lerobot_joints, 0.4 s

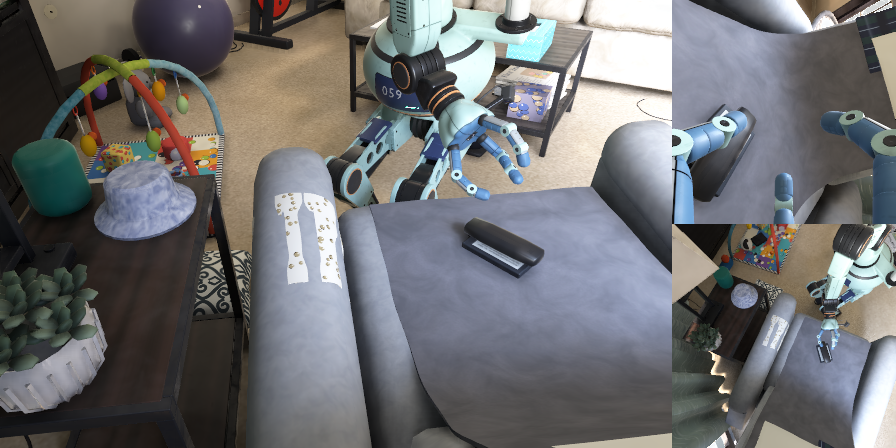R joints -24 39 131 141 62 -127, 384 355 598, 37 82 -44, 88 -15 45, 73, tips 0 -45 147, 38 22 147, -39 22 147. Torso joints 7. Camera 1088 493 1025, -66 -44 -61, -54 84 -3
{"j1.pos": -24.3, "j2.pos": 38.7, "j3.pos": 131.2, "j4.pos": 141.0, "j5.pos": 62.3, "j6.pos": -127.1, "grip.pos": 51, "thumb_x.pos": 0.0, "thumb_y.pos": -44.9, "thumb_z.pos": 146.9, "index_x.pos": 38.2, "index_y.pos": 22.2, "index_z.pos": 146.5, "middle_x.pos": -38.8, "middle_y.pos": 22.1, "middle_z.pos": 147.1, "t1.pos": 6.9}

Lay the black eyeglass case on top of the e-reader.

{"j1.pos": -23.4, "j2.pos": 35.1, "j3.pos": 133.9, "j4.pos": 139.6, "j5.pos": 61.7, "j6.pos": -126.2, "grip.pos": 52, "thumb_x.pos": 0.0, "thumb_y.pos": -45.1, "thumb_z.pos": 146.9, "index_x.pos": 37.8, "index_y.pos": 22.0, "index_z.pos": 146.7, "middle_x.pos": -39.1, "middle_y.pos": 22.2, "middle_z.pos": 147.1, "t1.pos": 6.8}
